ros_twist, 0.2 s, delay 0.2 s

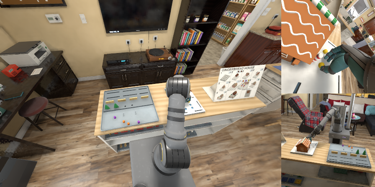R 431 -310 891, 0 2 -100, -26 -97 -1, 23, tips 13 20 105, 20 56 105, 4 57 106. Base. Camera 16 145 1554, 64 -11 -76, -17 -98 0

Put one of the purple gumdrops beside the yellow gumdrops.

twist: {linear: {x: 0.000, y: 0.000, z: 0.000}, angular: {x: 0.00, y: 0.00, z: 0.00}}
gripper: {position: 0.028}
thumb: {thumb_x: 0.000, thumb_y: 0.000, thumb_z: 0.000}
index: {index_x: 0.000, index_y: 0.000, index_z: 0.000}
middle: {middle_x: 0.000, middle_y: 0.000, middle_z: 0.000}
cmd_vel: {linear: {x: 0.000, y: 0.000}, angular: {z: 0.00}}
